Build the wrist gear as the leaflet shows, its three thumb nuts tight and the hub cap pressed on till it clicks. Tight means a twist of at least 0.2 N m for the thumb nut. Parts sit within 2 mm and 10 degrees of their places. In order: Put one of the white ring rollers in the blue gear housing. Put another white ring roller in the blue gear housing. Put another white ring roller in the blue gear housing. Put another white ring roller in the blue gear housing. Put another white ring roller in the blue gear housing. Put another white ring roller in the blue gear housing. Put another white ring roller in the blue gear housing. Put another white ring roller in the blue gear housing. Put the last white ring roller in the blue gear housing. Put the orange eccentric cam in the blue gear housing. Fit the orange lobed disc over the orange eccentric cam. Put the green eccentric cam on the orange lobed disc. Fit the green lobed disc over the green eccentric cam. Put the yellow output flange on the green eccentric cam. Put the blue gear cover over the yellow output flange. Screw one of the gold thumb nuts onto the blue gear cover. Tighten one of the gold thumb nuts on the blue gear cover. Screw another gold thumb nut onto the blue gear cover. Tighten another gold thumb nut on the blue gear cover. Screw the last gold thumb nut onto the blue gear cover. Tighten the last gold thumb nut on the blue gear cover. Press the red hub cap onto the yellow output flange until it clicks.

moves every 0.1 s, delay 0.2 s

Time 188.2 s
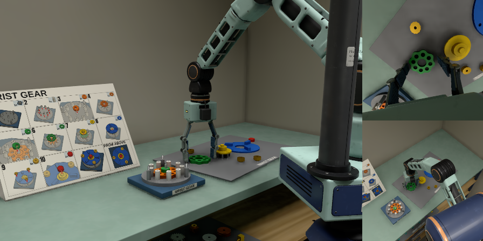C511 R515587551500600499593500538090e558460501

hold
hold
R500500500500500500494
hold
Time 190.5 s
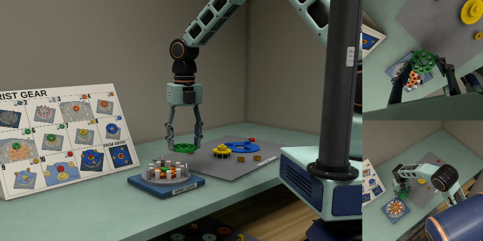C511 R501569523500600500594500535074e558447482

R481500468
R483502470500501500500
R485503474
R490505481
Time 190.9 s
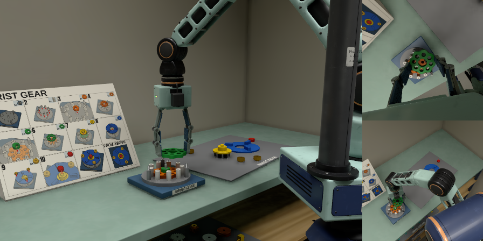C511 R492569508500600500594500534074e554446476

R494507488
R498508494
R499508498
R500506500
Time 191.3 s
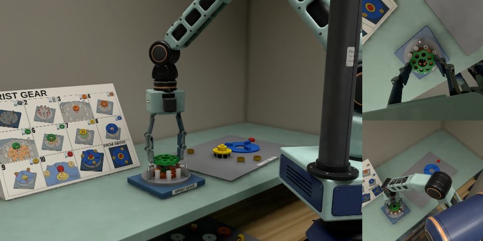C511 R488572501500600500594500534074e551447473

R500504501
hold
hold
R500500500
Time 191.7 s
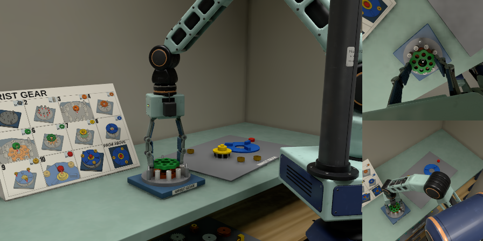C511 R488574501500600500594500534074e550448474

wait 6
R499500500500501500500
R499500499
hold
R501501500
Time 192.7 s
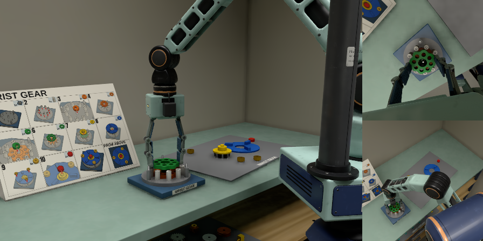C511 R488574501500600500594500533074e549448474

hold
R500502500
hold
hold
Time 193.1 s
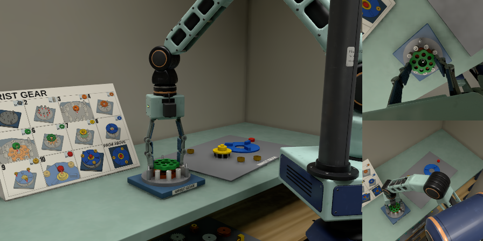C511 R488575501500600500594500533074e549448474

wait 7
R500501500
hold
hold
hold
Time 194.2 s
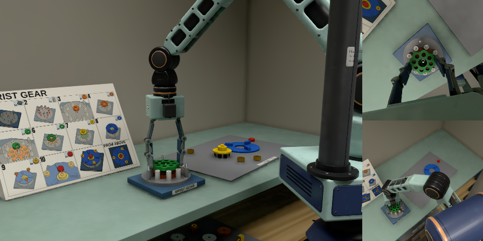C511 R488575501500600500594500533074e549448474

R499500499500500500514
R499500499500500500510
R500500500
hold
